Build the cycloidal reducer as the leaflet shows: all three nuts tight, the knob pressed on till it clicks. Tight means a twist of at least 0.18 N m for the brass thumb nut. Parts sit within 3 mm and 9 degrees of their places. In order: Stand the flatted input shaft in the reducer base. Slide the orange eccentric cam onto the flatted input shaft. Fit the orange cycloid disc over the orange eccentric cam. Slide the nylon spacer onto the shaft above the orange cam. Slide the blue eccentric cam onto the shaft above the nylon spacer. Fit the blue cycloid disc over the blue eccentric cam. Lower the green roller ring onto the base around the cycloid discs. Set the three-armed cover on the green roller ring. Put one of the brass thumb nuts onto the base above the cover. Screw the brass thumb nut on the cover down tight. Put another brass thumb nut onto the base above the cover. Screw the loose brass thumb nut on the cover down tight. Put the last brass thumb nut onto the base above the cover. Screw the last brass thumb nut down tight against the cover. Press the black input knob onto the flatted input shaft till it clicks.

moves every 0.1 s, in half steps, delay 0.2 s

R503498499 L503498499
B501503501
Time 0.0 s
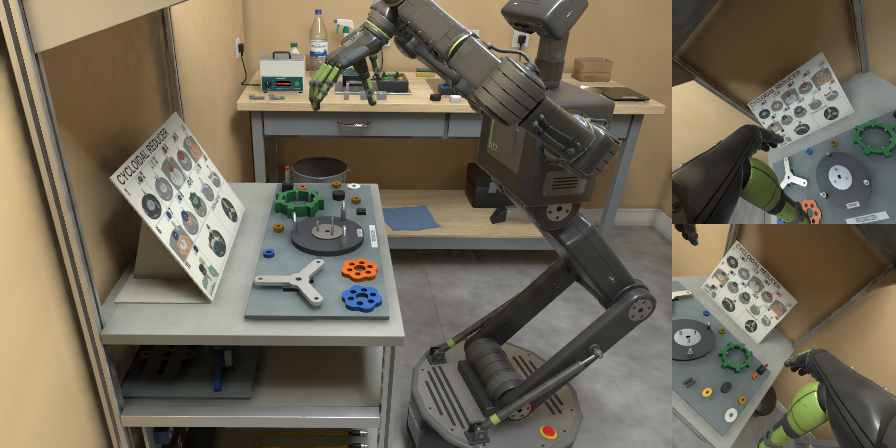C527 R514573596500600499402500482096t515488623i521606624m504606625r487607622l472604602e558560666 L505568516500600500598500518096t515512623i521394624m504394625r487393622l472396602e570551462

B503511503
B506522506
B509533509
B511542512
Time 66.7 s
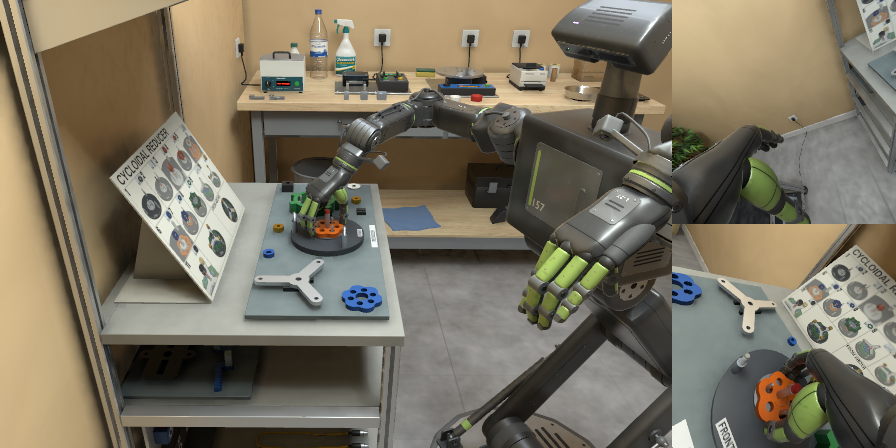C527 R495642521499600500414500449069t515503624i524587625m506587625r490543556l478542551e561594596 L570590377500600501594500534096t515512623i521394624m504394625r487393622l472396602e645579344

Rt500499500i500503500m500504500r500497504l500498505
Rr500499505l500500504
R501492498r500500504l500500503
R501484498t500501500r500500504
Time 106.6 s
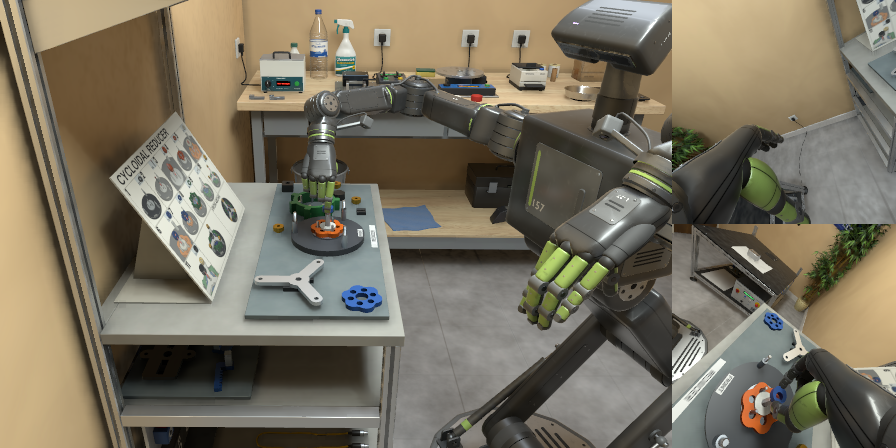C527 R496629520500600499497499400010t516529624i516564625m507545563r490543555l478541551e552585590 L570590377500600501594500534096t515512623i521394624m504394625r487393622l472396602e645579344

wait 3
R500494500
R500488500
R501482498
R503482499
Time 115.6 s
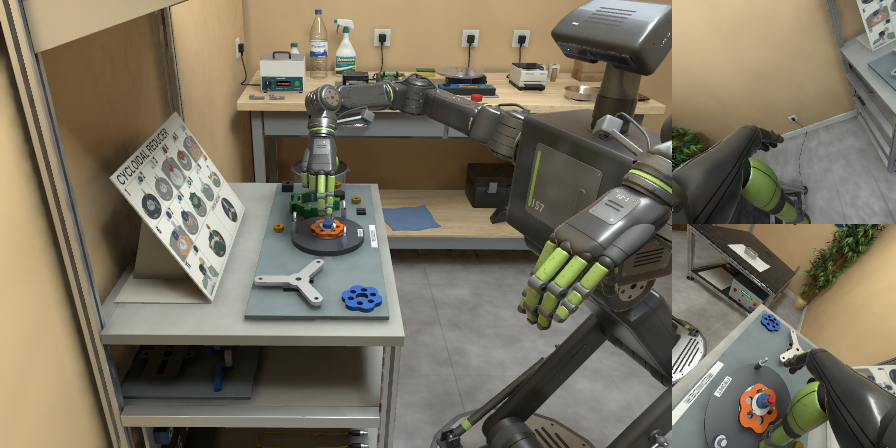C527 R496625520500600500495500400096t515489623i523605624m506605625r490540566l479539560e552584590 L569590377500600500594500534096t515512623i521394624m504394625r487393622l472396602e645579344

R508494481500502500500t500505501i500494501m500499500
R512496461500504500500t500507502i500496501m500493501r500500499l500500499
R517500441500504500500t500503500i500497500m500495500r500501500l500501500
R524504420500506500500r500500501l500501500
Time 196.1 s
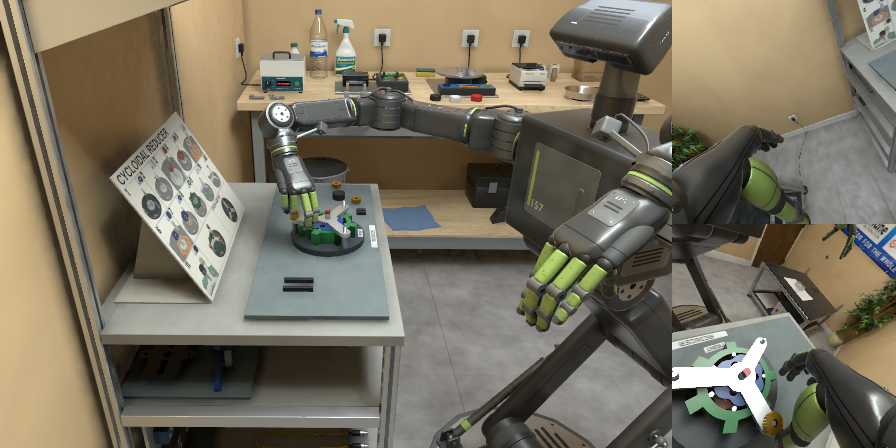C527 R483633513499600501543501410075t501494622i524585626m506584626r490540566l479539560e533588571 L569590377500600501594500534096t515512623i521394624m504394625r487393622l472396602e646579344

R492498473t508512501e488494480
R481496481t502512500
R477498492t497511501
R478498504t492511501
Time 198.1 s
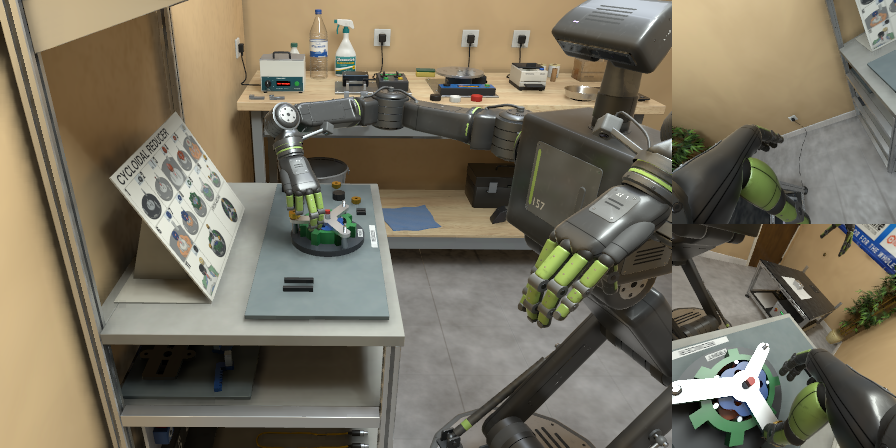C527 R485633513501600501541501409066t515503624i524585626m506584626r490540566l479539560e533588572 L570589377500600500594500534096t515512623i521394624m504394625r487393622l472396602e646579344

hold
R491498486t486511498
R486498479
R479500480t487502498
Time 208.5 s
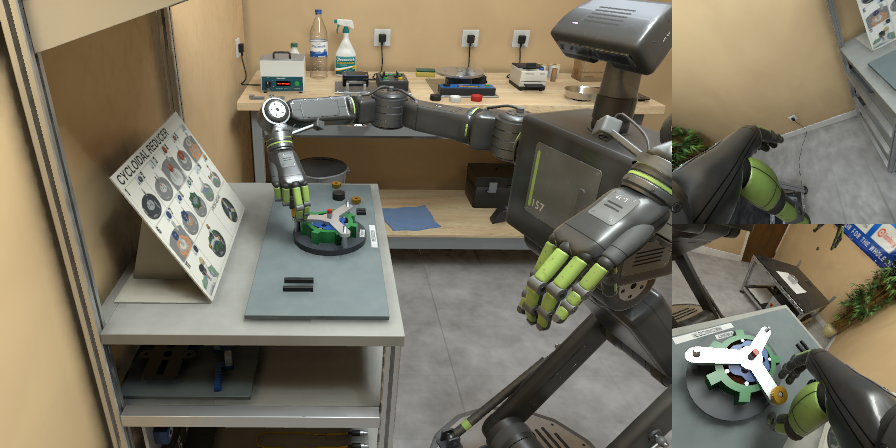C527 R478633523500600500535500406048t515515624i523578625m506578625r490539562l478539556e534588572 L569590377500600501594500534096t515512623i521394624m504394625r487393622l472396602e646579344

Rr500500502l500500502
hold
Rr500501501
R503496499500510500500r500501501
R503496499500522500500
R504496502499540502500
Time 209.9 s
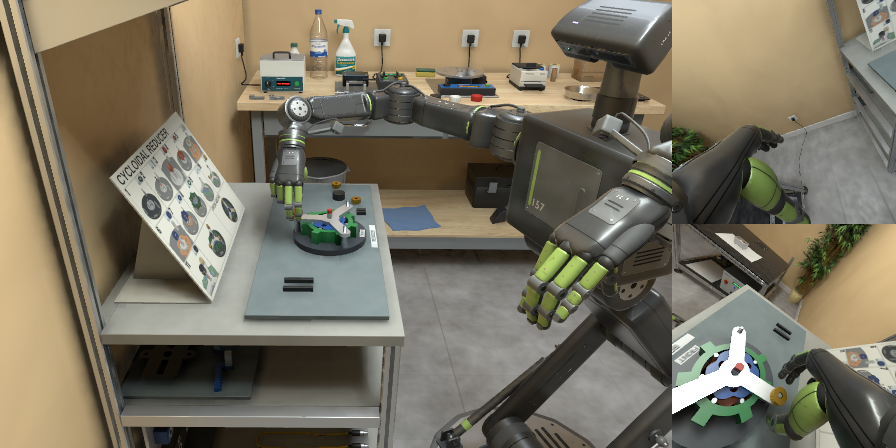C527 R478633522500600500491500400048t515515624i523578625m506578625r491540566l478539559e542588582 L569590377500600501594500534096t515512623i521394624m504394625r487393622l472396602e646579344

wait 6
R502500501t500505500i500495500m500495500
R503502504501500503500
Rt500505500i500495500m500495500
Rt500504500i500495500m500495500
Rt500504500i500495500m500495500
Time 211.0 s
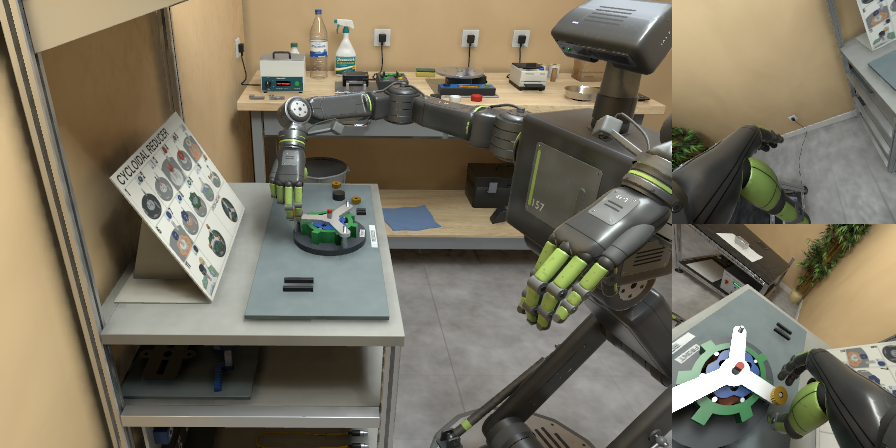C527 R478633523499600500491500400040t515519624i523574625m506574625r491540566l478539559e543588582 L569590377500600501594500534096t515512623i521394624m504394625r487393622l472396602e646579344

Rt500504500i500495500m500495500
Rt500504500i500495500m500495500
Rt500504500i500495500m500495500
Rt500505500i500495500m500495500
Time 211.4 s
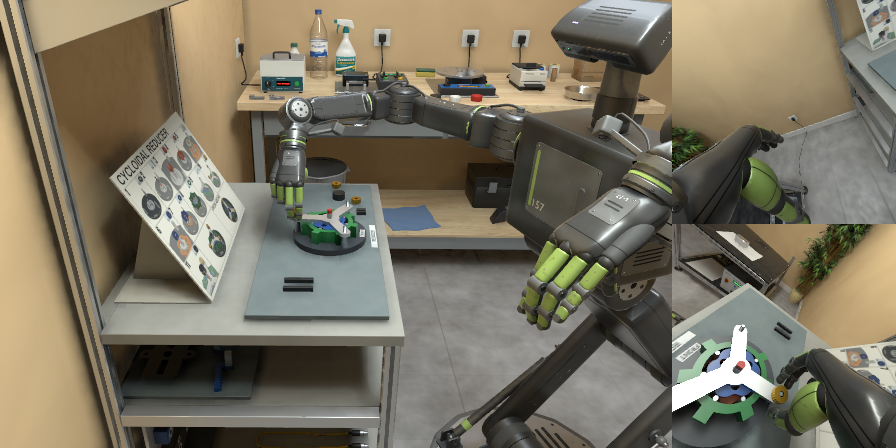C527 R478633523499600500491500400029t515523624i523568625m506567625r491540566l478539559e543588582 L569590377500600501594500534096t515512623i521394624m504394625r487393622l472396602e646579344

Rt500505500i500495500m500495500
Rt500505500i500499500m500500499
Rt500502499i500497499m500498499
Rt500508497i499495498m500496498r500500499l501500499
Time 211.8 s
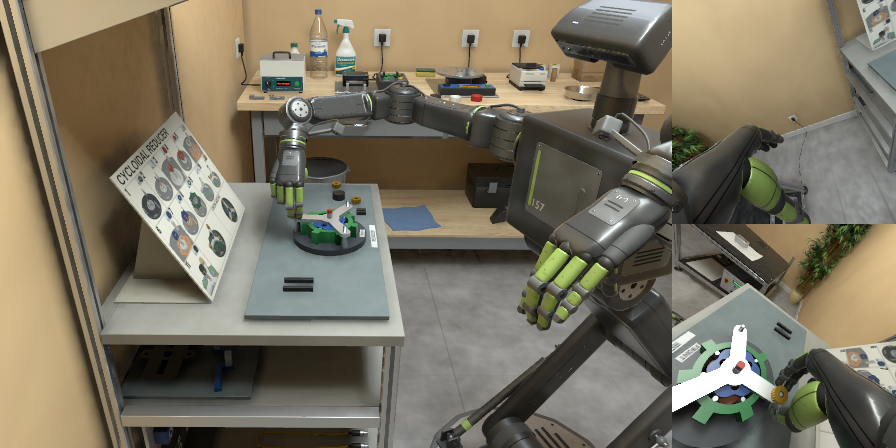C527 R478633523499600500491500400020t515528625i524563626m506563626r491540566l478539559e543588582 L569590377500600501594500534096t515512623i521394624m504394625r487393622l472396602e646579344

Rt501514496i499492497m500492497r500500497l501500497
Rt501515496i499491497m500492497
Rr500500497l501500497
Rr500500497
Rl500500498
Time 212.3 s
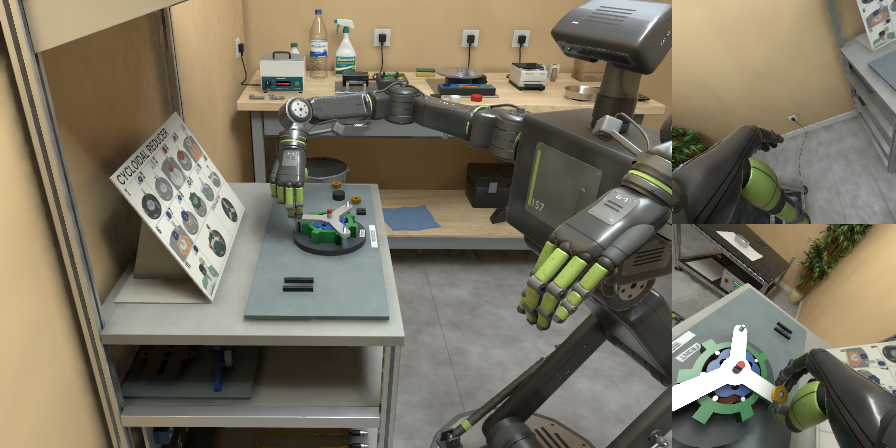C527 R478633523499600500491500400018t515529624i524562625m506562625r491540563l479539556e543588582 L569590377500600501594500534096t515512623i521394624m504394625r487393622l472396602e646579344

Rr499500497l500500498
hold
R502496501r500501497l500501498
hold
hold
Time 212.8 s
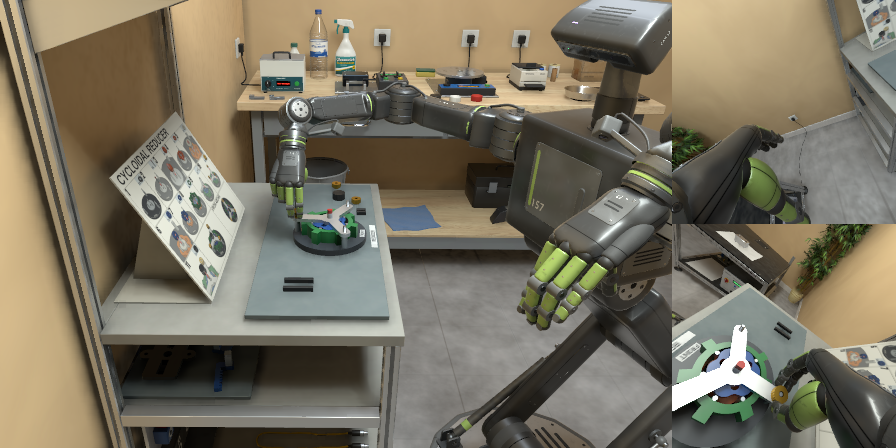C527 R478633523499600500491500400018t515529624i524562625m506562625r490540559l479539553e543588582 L569590377500600501594500534096t515512623i521394624m504394625r487393622l472396602e646579344

R504496500t503524491i497487496m499488495r499502499l500501499
Rt504536484i496481493m499483492
Rt504536483m499482491l500501499
R502496501500502500500t505537483i497480492r500501499
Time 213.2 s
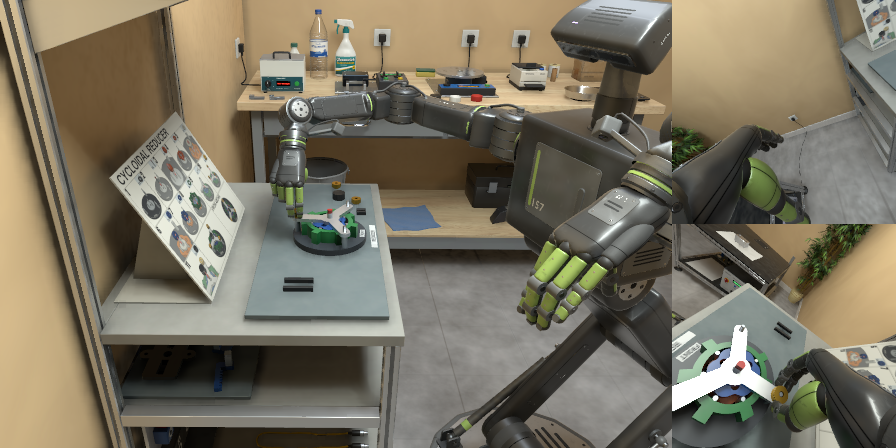C527 R478633523499600500491500400017t515530624i523562625m506562625r490542557l478541552e543588582 L569590377500600500594500534096t515512623i521394624m504394625r487393622l472396602e646579344

hold
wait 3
R503496499500502500500
hold
R503496499500508500500
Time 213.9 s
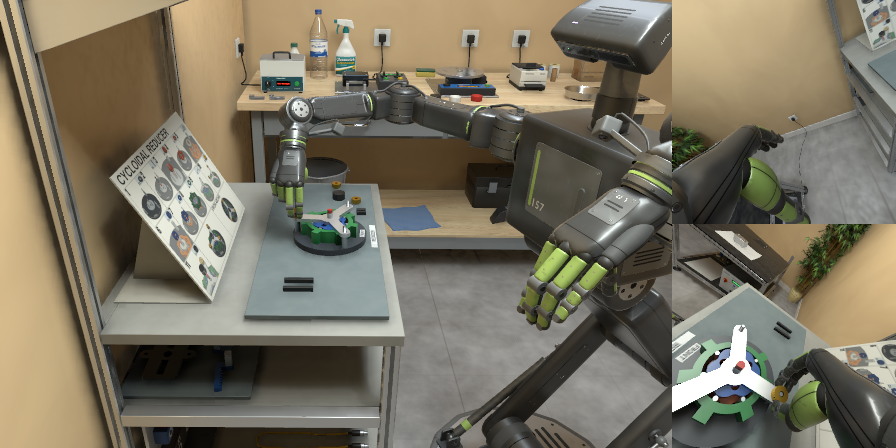C527 R478633523499600500490500401016t515530624i524562625m506562625r490543556l478541551e543588583 L569590377500600500594500534096t515512623i521394624m504394625r487393622l472396602e646579344

R503496499500514500500
R503496499500516500500
R502496501499516502500
R502496501499516502500
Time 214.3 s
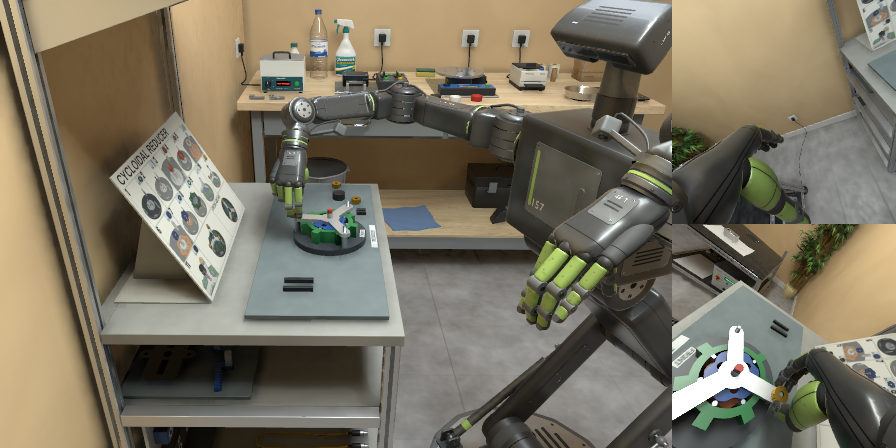C527 R478633523500600500482500402016t514530624i524561625m506562625r490543556l478541551e544588584 L569590377500600500594500534096t515512623i521394624m504394625r487393622l472396602e646579344

R502496501500516500500
R500496500500516500500
R500496500500516500500
R500496500500512500500t510537482m499481491
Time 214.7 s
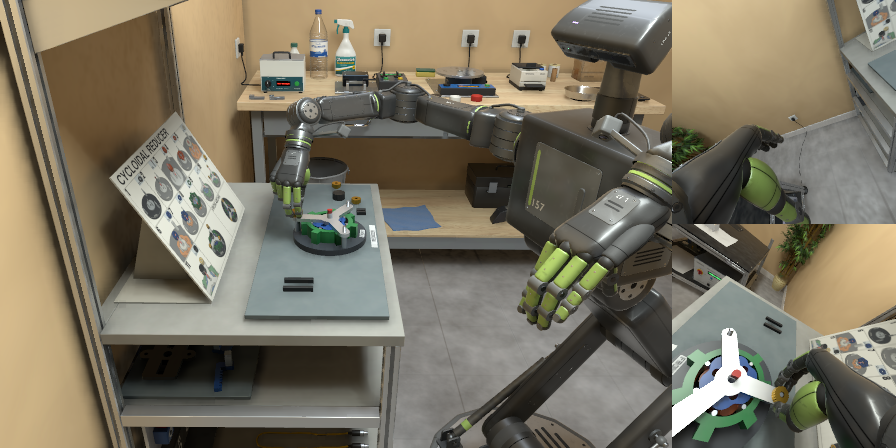C527 R478633523500600500470500405016t512530624i524561625m506562625r490543556l478541551e546588586 L569590377500600501594500534096t515512623i521394624m504394625r487393622l472396602e646579344

R500496500500508500500
R500496500501506503500
R503496499501506503500
R503496499500506500500
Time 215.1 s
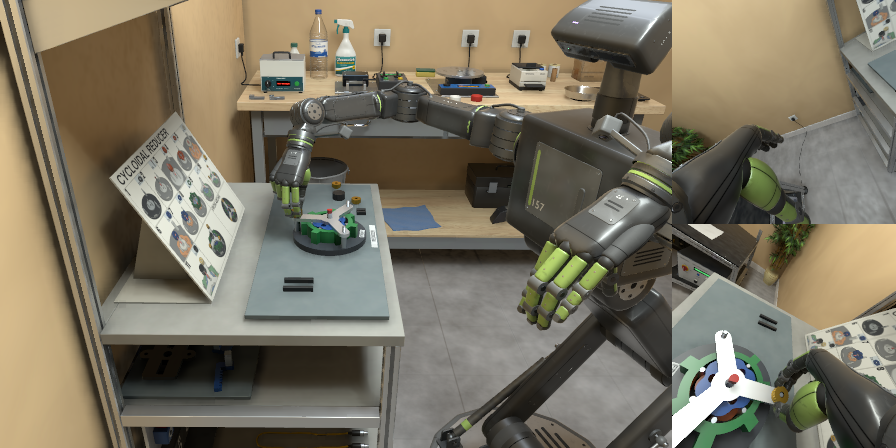C527 R478633523499600500464500407016t512530624i524561625m508562625r490543556l478541551e547588587 L569590377500600500594500534096t515512623i521394624m504394625r487393622l472396602e646579344

R501496498500506500500
R501496498500506500500t512537482m497480490
R503496499500506500500
R503496499500506500500
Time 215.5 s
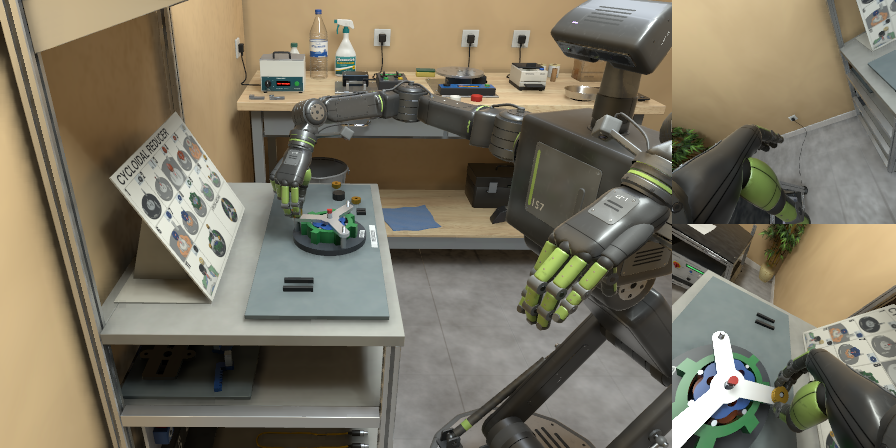C527 R478633523499600500460500408016t512530624i524561625m507562625r490543556l478541551e548588587 L569590377500600500594500534096t515512623i521394624m504394625r487393622l472396602e646579344

R500496500500506500500
R501496498500506500500m502482491
R503496499500506500500
R503496499500506500500
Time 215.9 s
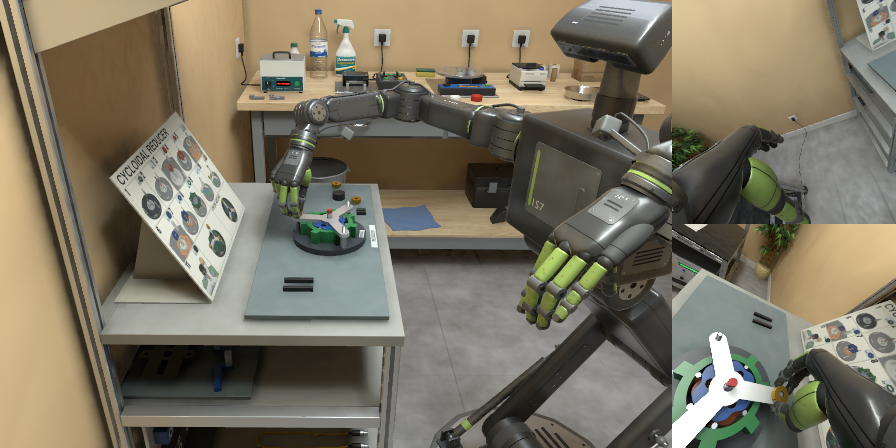C527 R478633523499600500456500410015t514530624i524561625m505560625r490543556l478541551e549588588 L569590377500600500594500534096t515512623i521394624m504394625r487393622l472396602e646579344

R505496498500506500500
R505496498500506500500
R505496498500506500500
R505496498500506500500t511538482i496480492m497481491
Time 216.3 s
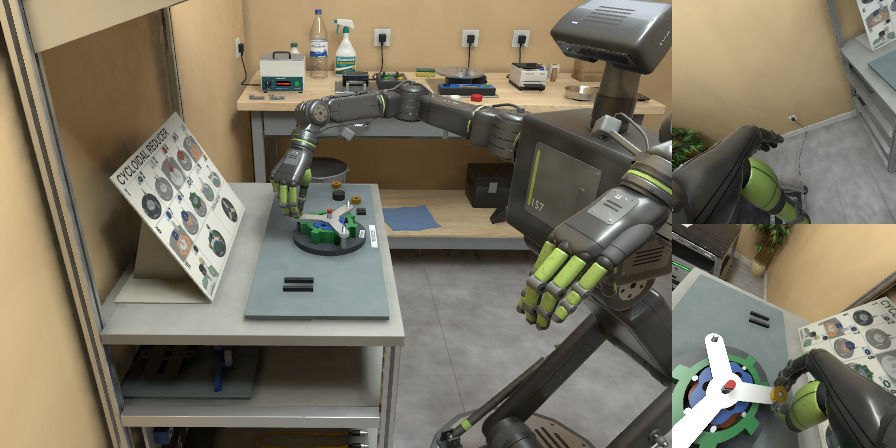C527 R478633523499600500453499412016t514530624i525561625m509562625r490543556l478541551e549588588 L569590377500600500594500534096t515512623i521394624m504394625r487393622l472396602e646579344

R504496497500508500500
R504496497500512500500
R505496498500514500500
R505496498502516501500t512538481m495480490
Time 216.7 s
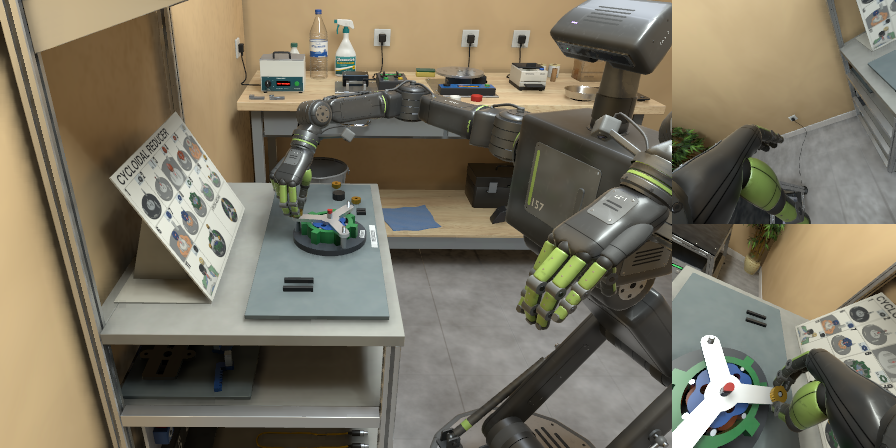C527 R478633523499600500448499415016t514530624i527560625m510562625r490543556l478541551e550588589 L569590377500600500594500534096t515512623i521394624m504394625r487393622l472396602e646579344

R505496498500518500500
R504496497500518500500
R501496498500516500500t513537481i493479491m503487494
R502496496500512500500
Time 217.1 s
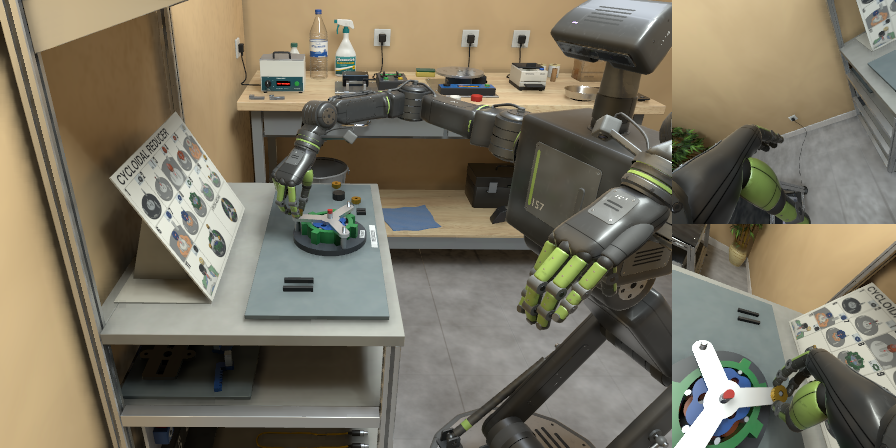C527 R478633524499600500438499422013t514531624i527561625m501557624r490543556l478541551e551588590 L569590377500600500594500534096t515512623i521394624m504394625r487393622l472396602e646579344

R502496496500508500500i493477489m503489494
R504498497500498500500
Rt511536482i492474488
Ri487474488m501492496
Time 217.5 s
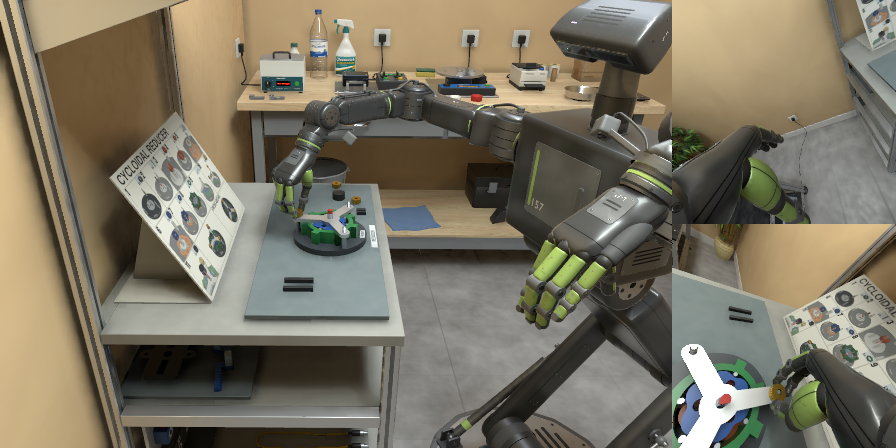C527 R478633524499600500435499424011t517532623i532561625m505555623r490543556l478541551e552588590 L569590377500600500594500534096t515512623i521394624m504394625r487393622l472396602e646579344

hold
Ri495472488m501493497
hold
hold
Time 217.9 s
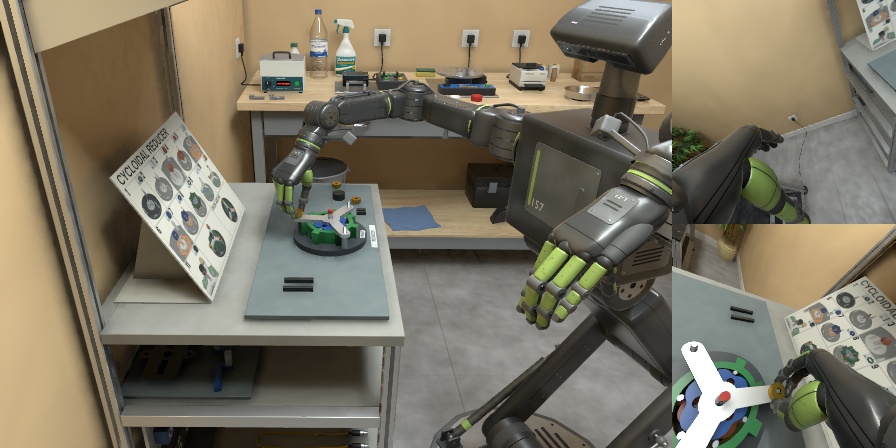C527 R477633524498600500435499424013t518532623i524565626m506555623r490543556l478541551e552588590 L569590377500600500594500534096t515512623i521394624m504394625r487393622l472396602e646579344

Rt507535483i501473489m500496498
hold
hold
Rt505534483
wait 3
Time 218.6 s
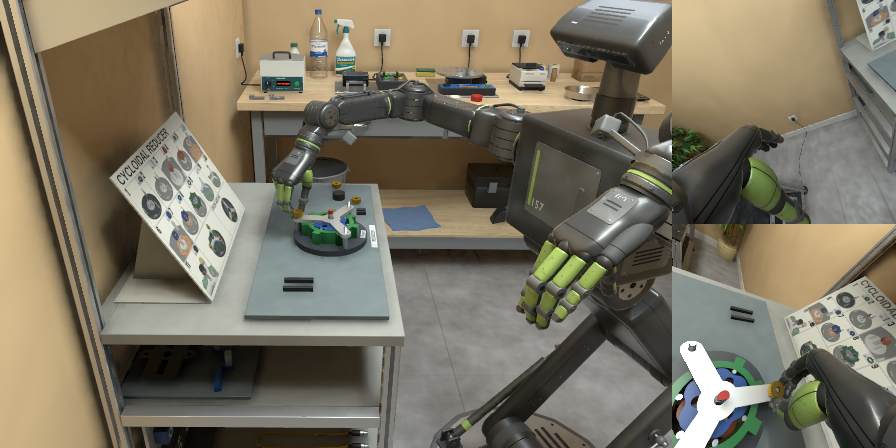C527 R478633524498600500435499424011t518533623i519565626m506553622r490543556l478541551e552588590 L569590377500600500594500534096t515512623i521394624m504394625r487393622l472396602e646579344

Rt504533484i501472488m500497499
Rt503530486i501473489
Rt502514495i502488496m500499499
Rt501500500i499500500m500500499
Rt500497500i498502500m500503500
Rt500496500i499504500m500505500
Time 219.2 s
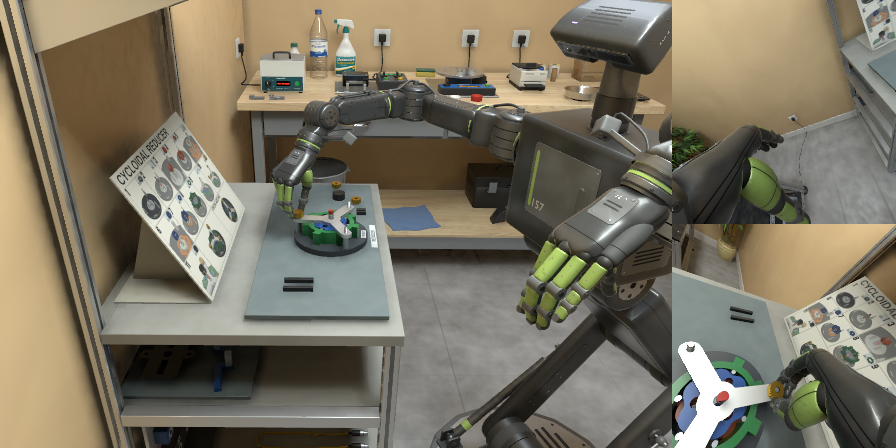C527 R478633524499600500435499424013t518532623i521567626m506554622r490543556l478541551e552588590 L569590377500600500594500534096t515512623i521394624m504394625r487393622l472396602e646579344

Rt499488500i499511499m500518502r500498502l500499502
Rt498484501i501514499m500525502r500499504l501498505
Rt498488501i502507499m500523502r500499503l500499504
Ri502501500m500509501r500499506
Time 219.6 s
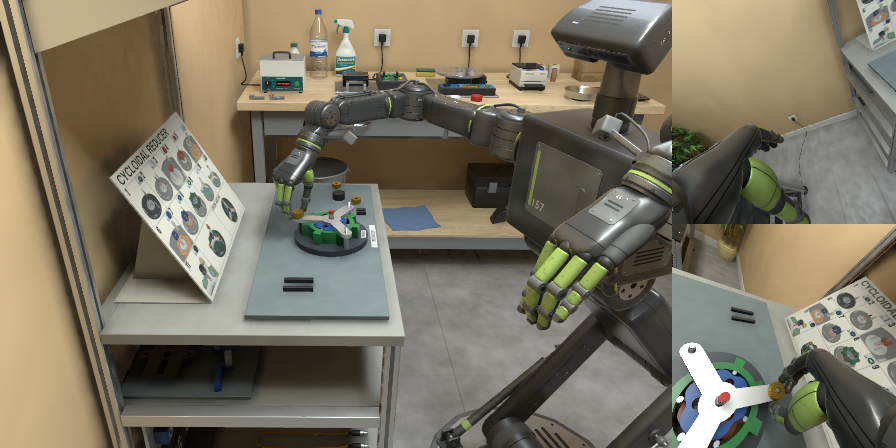C527 R478633524499600500435499424038t517521624i520578626m506571624r490541558l478540553e552588590 L569590377500600500594500534096t515512623i521394624m504394625r487393622l472396602e646579344

Rt499499500i503498500m500500501l500500502
Rt499500500r500499505
Rr500500502
Rr500500502l500500502
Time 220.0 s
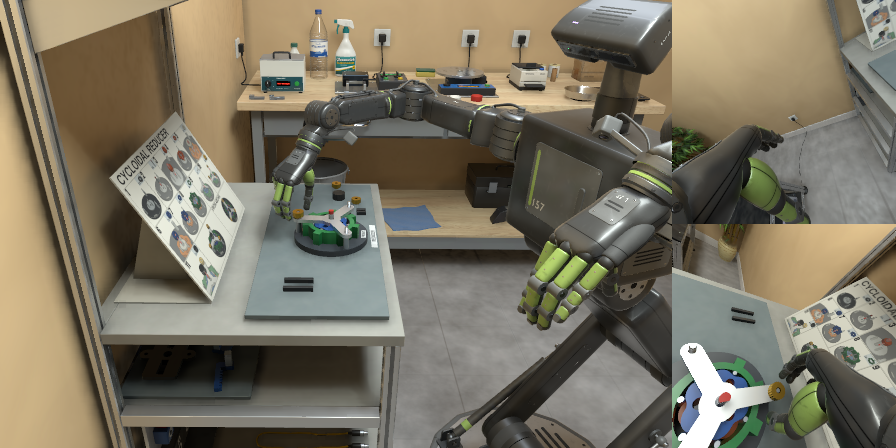C527 R478633524499600500435499424049t516515624i523579625m506579625r490540564l478540557e552588590 L569590377500600500594500534096t515512623i521394624m504394625r487393622l472396602e646579344

Rr500500501
hold
R502498501500492500500l501500501
R502496501500484500500
R500496500501470498500
R500498500501454498500
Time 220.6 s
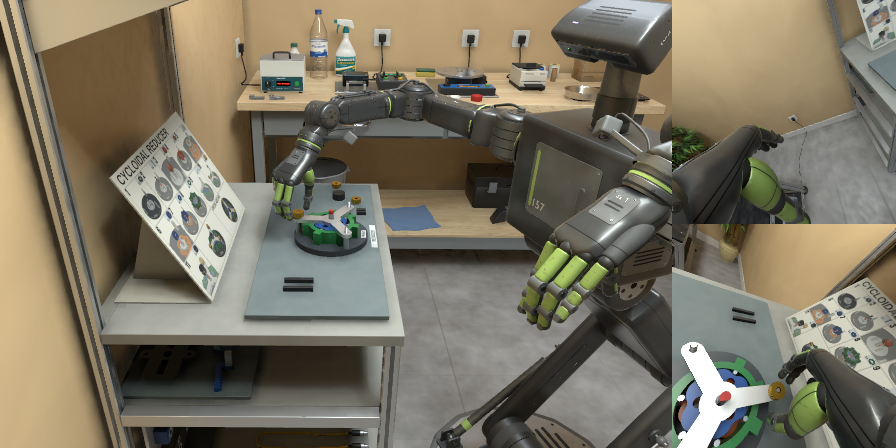C527 R478633524499600500438499421048t515515624i524579625m506579625r490540566l479539559e551588589 L569590377500600500594500534096t515512623i521394624m504394625r487393622l472396602e646579344

R501498498499444497500
R503496499499442497500
R502496501500454500500
R500496500500470500500
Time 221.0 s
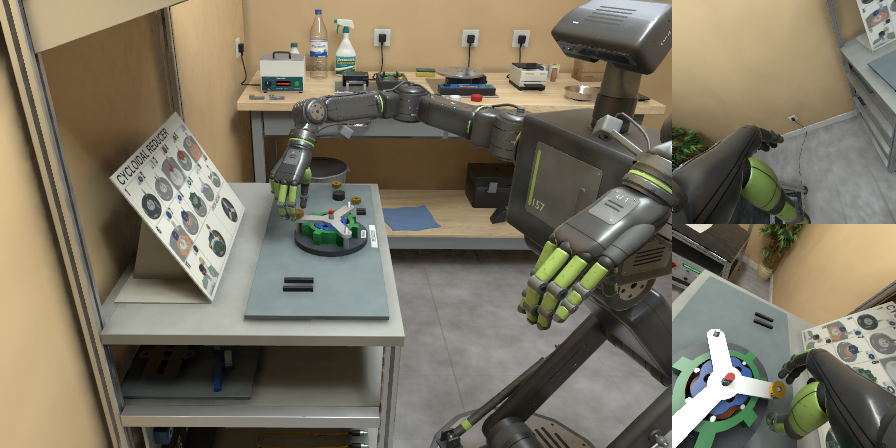C527 R478633524500600500470500405048t515515624i524579625m506579625r490540566l479540559e545589585 L569590377500600500594500534096t515512623i521394624m504394625r487393622l472396602e646579344

R502496501500484500500
R503498499500494500500
hold
R502498501
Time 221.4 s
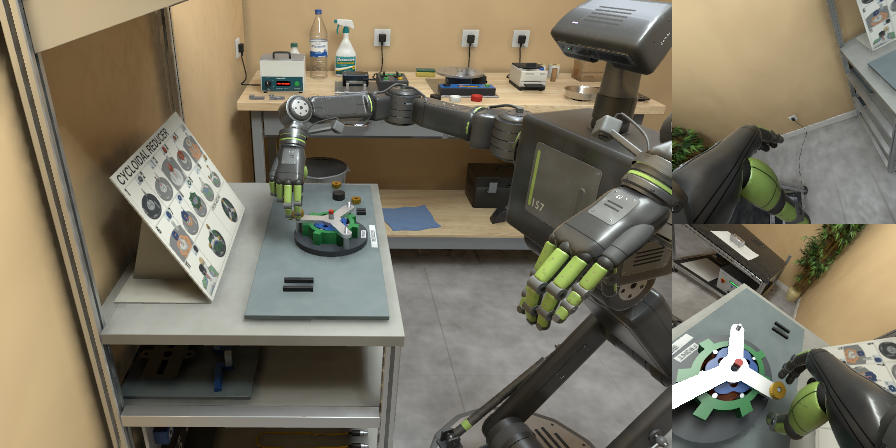C527 R478632524500600500489500401048t515515624i524579625m506579625r490540566l479540559e543589582 L569590377500600501594500534096t515512623i521394624m504394625r487393622l472396602e646579344

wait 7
R505500494t500505500i500495500m500495500
R508502489
R506502492t500505500i500495500m500495500
Rt500504500i500495500m500495500
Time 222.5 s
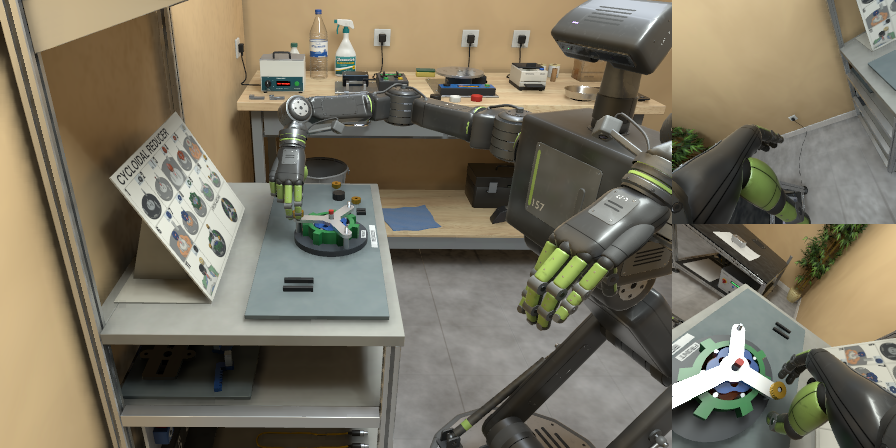C527 R479633523500600500489500401043t515518624i524576625m506576625r490540566l479540559e543589582 L569590377500600500594500534096t515512623i521394624m504394625r487393622l472396602e646579344

Rt500504500i500495500m500495500
Rt500504500i500495500m500495500
Rt500504500i500495500m500495500
Rt500504500i500495500m500495500
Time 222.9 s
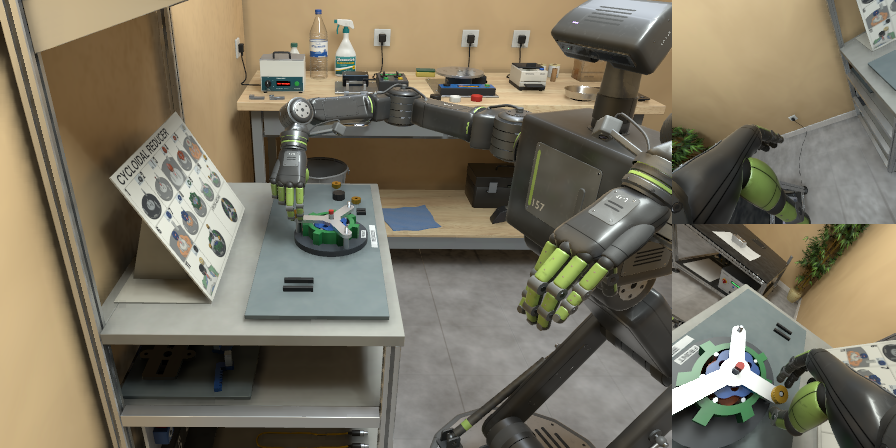C527 R479633522500600500489500401032t515523624i524570625m506569625r490540566l479540559e543589582 L569590377500600501594500534096t515512623i521394624m504394625r487393622l472396602e646579344

Rt500505500i500494500m500495500
Rt499505500i500494500m500495500
Rt499505500i500499500m500500499
Rt500504499i499497499m500498499
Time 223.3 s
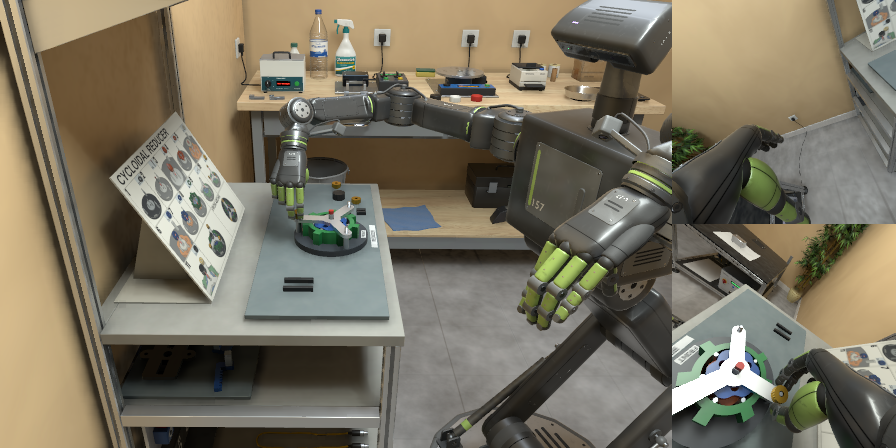C527 R479633522500600500489500401022t516528625i524564626m506564626r490540566l479540559e543589582 L569590377500600501594500534096t515512623i521394624m504394625r487393622l472396602e646579344

Rt501510497i499494498m500495498r500500498l500500499
Rt502515495i499491497m500491497r500500497l500500497
Rt501515495r500500497
Rt501516495i498490497m500491497r500500497l501500498
Rr500500497l501501498
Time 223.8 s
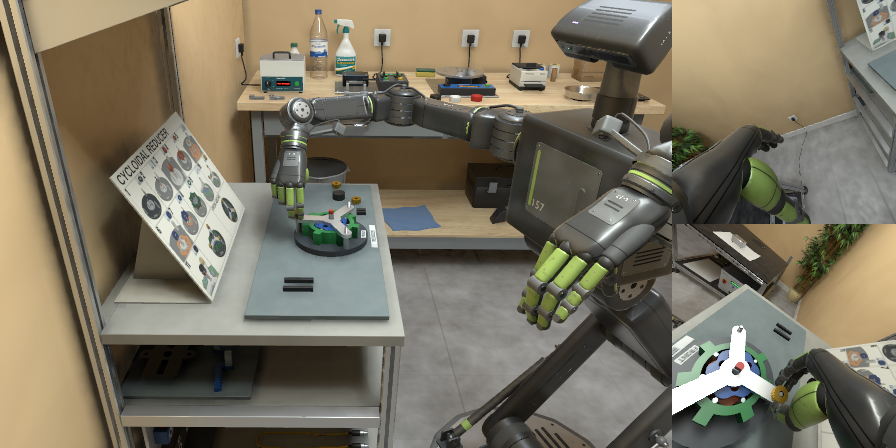C527 R479633522500600500489500401019t516529624i524563626m506563625r490540564l479540557e543589582 L569590377500600501594500534096t515512623i521394624m504394625r487393622l472396602e646579344

Rr500500497l501501498
Rt501520494i498489497m500490496r500500497l500500498
Rt503531487i497483494m499485493r500501497l500500498
Rt504537483i497480492m499482491l500500498
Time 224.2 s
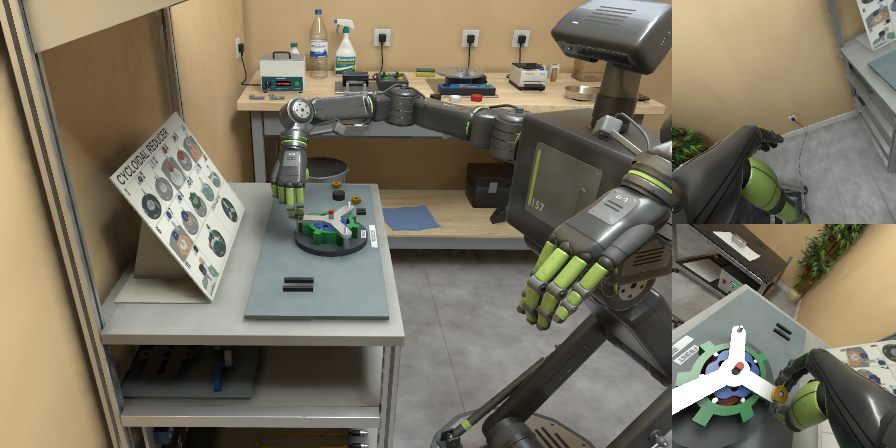C527 R479633522500600500489500401018t516529624i524563626m506563625r490540560l479540554e543589582 L569590377500600501594500534096t515512623i521394624m504394625r487393622l472396602e646579344

Rt504538482i497479492m499481491r500501498l500501498
hold
R503496499502500501500r499501499
R503496499502502501500
hold
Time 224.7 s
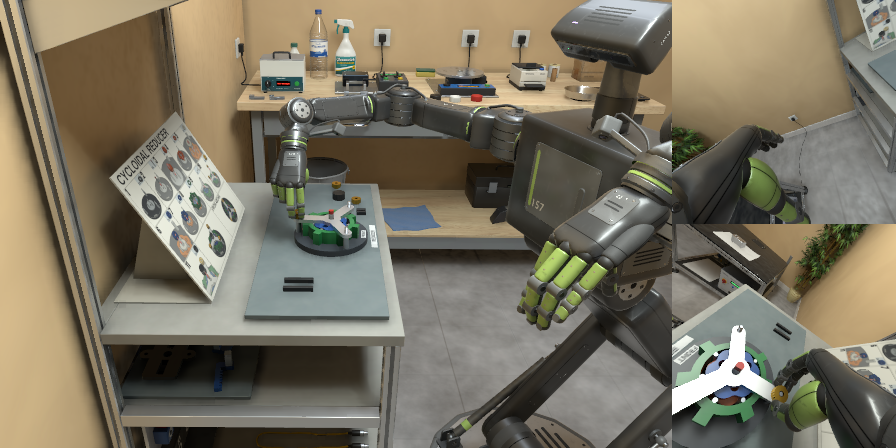C527 R479633522500600500489500401016t517531624i526561625m506562625r490541557l479541552e543589582 L569590377500600500594500534096t515512623i521394624m504394625r487393622l472396602e646579344

Rr500501499l500501499
hold
R502498501500502500500
R502498501500508500500
R502496501500512500500
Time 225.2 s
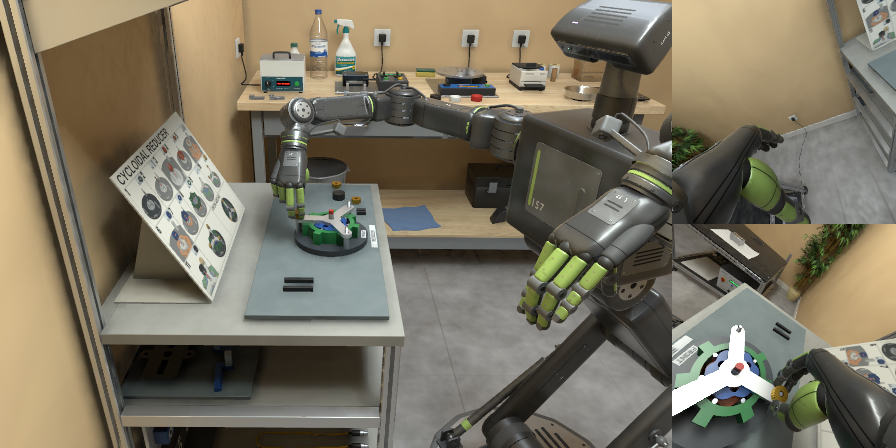C527 R479633522500600500488500401016t516530624i526561625m506562625r490542556l478542551e543589583 L569590377500600500594500534096t515512623i521394624m504394625r487393622l472396602e646579344

R502496501500514500500
R502498501500516500500
R502498501500516500500
R502496501502516501500
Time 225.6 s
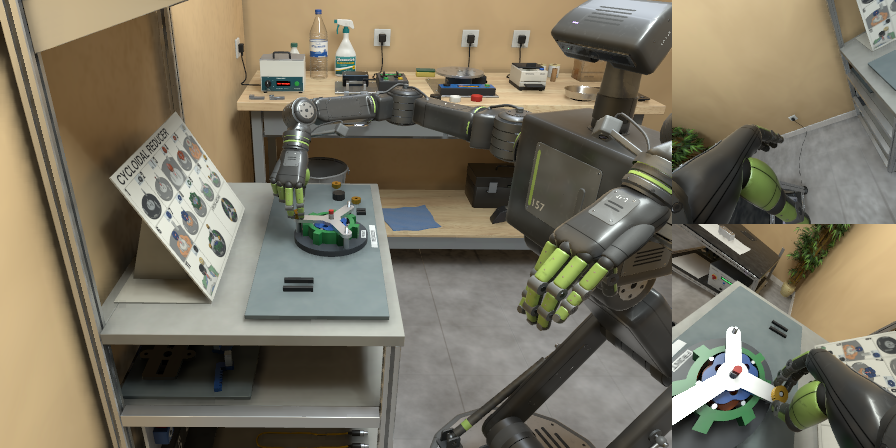C527 R479633522500600500479500402016t515531624i526561625m506562625r490542556l478542551e545589584 L569590377500600501594500534096t515512623i521394624m504394625r487393622l472396602e646579344

R500496500502516501500
R500498500500516500500t508537482m499480490r500501500
R500498500499516502500e510492507
R502498501500516500500
